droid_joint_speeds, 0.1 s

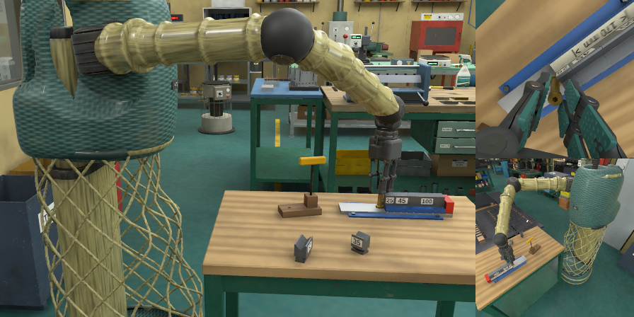R joints 97 21 59 81 102 63 14, 838 -42 84, -1 0 -100, 66 -75 0, 22. Torso joints 786. Base. Camera 632 -1389 563, -16 94 -29, 99 17 -1

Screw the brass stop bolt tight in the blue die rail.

[-0.06, 0.02, 0.10, -0.02, -0.08, 0.07, -1.72, 0.80, 0.000, 0.000, 0.000, 0.00]
